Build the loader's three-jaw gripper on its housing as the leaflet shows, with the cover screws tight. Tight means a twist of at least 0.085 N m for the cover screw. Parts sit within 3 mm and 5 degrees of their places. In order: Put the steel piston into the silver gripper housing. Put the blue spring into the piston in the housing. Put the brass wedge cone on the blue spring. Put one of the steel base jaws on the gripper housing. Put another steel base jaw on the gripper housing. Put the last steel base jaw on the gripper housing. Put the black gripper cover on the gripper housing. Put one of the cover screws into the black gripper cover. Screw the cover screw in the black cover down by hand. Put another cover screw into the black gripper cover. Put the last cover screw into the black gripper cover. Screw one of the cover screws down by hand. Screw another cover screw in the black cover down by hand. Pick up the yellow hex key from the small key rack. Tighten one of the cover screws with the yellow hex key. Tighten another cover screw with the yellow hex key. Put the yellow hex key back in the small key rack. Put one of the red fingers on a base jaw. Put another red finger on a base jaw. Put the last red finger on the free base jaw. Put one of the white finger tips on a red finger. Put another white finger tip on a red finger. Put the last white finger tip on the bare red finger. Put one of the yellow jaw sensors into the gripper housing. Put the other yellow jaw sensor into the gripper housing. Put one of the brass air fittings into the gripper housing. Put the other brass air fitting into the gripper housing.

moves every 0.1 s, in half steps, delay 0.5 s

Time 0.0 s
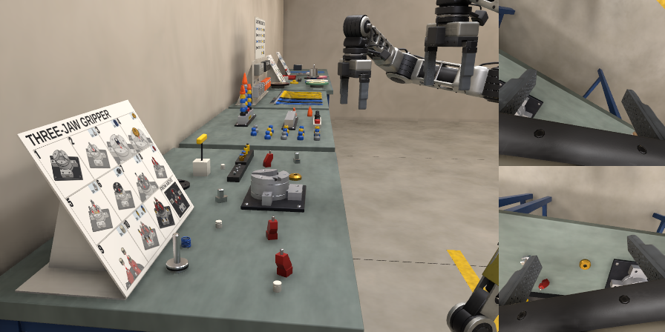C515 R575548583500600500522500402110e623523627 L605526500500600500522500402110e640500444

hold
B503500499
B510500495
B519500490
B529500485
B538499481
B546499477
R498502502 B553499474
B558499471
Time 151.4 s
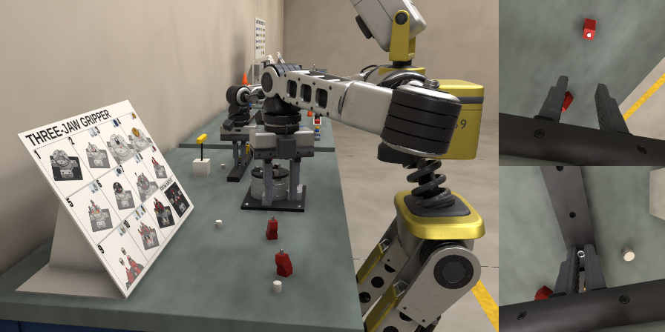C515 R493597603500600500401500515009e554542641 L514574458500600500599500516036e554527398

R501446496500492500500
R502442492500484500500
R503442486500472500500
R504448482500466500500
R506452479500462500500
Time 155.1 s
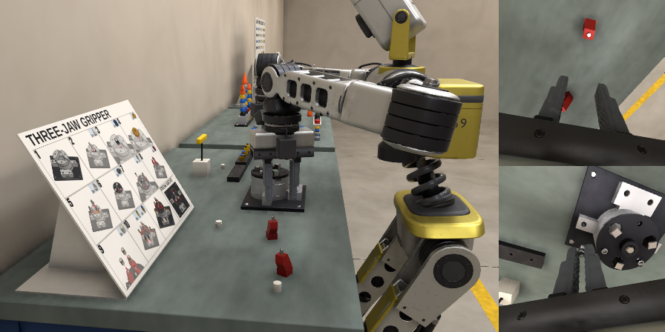C515 R513572554500600500545500411009e533530622 L514574458500600500599500516036e554526398

R512498472500462500500
R511500478500462500500
R510504480500464500500
R514514472500464500500
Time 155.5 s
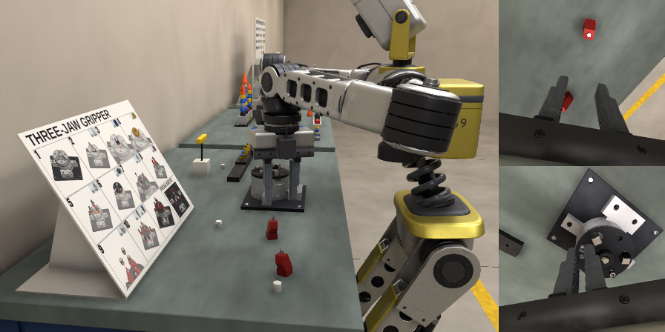C515 R516572548500600500566500425009e530530618 L514574458500600500599500516036e554526398

R517526465500466500500
R514530470500472500500
R509526484498480500500
R505516495498488500500
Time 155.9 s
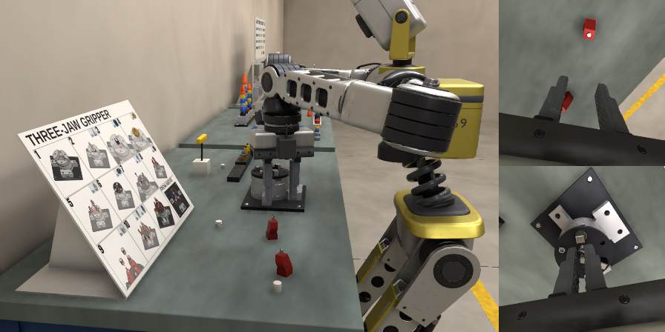C515 R518572542500600500584500446009e527531613 L514574458500600500599500516036e554526398

R500506500500496500500
hold
hold
R502500498
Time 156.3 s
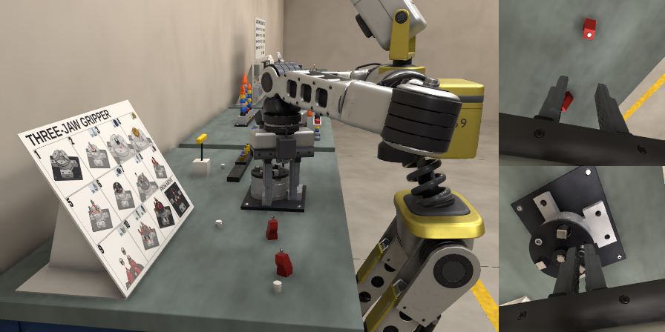C515 R521577536500600500595500467009e525533607 L514574458500600500599500516036e554526398

R502502498
hold
hold
hold
R500502500
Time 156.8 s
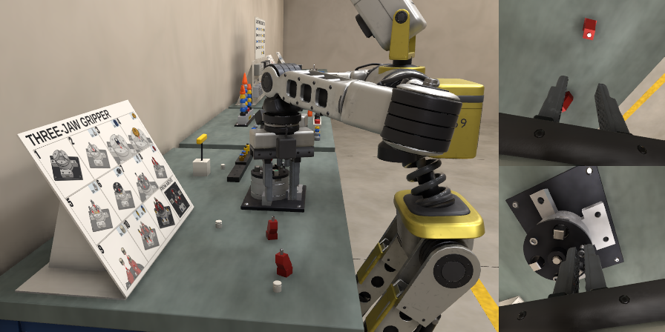C515 R522579536500600500596500470009e525535607 L514574458500600500599500516036e554526398

R500504500
R502504500
R502504500
R500506500
R500508500
